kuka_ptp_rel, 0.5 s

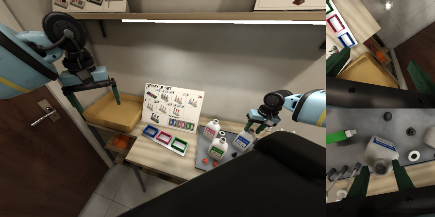R joints 81 101 -87 99 91 -73 39, 279 -624 165, 0 0 -100, 65 76 0, 44. L joints 109 16 -72 84 -84 111 -110, 467 61 405, 0 0 -100, 0 100 0, 110. Torso joints 505. Base. Camera 110 -32 639, 71 -28 -65, -37 -93 0

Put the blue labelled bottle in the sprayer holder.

R: PTP_REL {A1 -0.12, A2 -0.13, A3 -0.06, A4 -0.02, A5 -0.03, A6 0.21, A7 0.11}
R: GRIP(3.6)
